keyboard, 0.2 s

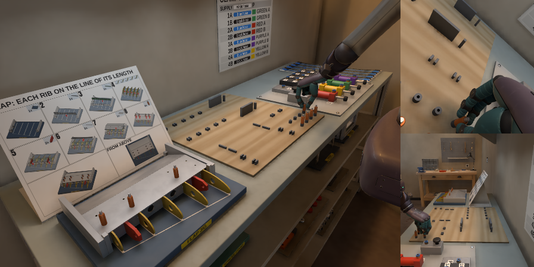R 390 398 974, 1 100 0, -73 0 68, 4, tips 15 37 124, 24 57 125, 6 54 125, -10 42 59, -21 40 54. Base. Camera 444, -3 46 89, 100 7 0

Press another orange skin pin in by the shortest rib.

> r2 x4 thumb 0 2 -1 little 0 1 -1
